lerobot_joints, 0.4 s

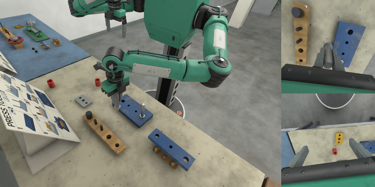R joints 81 42 -57 133 -76 114 -88, 390 -168 269, 0 0 -100, 0 100 0, 110. L joints 81 24 -79 80 80 -96 -40, 673 103 126, 0 0 -100, -100 9 0, 20. Torso joints 681. Camera 997 453 631, -59 -41 -70, -61 79 6
{"right_j1.pos": 81.0, "right_j2.pos": 41.8, "right_j3.pos": -57.1, "right_j4.pos": 132.9, "right_j5.pos": -76.2, "right_j6.pos": 114.1, "right_j7.pos": -87.9, "right_grip.pos": 100, "left_j1.pos": 80.6, "left_j2.pos": 23.8, "left_j3.pos": -78.9, "left_j4.pos": 80.1, "left_j5.pos": 79.8, "left_j6.pos": -95.6, "left_j7.pos": -40.4, "left_grip.pos": 18, "t1.pos": 681.2}

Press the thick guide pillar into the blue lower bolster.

{"right_j1.pos": 80.9, "right_j2.pos": 41.8, "right_j3.pos": -57.2, "right_j4.pos": 133.0, "right_j5.pos": -76.3, "right_j6.pos": 114.0, "right_j7.pos": -87.9, "right_grip.pos": 100, "left_j1.pos": 79.0, "left_j2.pos": 24.5, "left_j3.pos": -78.4, "left_j4.pos": 90.8, "left_j5.pos": 79.8, "left_j6.pos": -97.1, "left_j7.pos": -30.8, "left_grip.pos": 0, "t1.pos": 681.9}
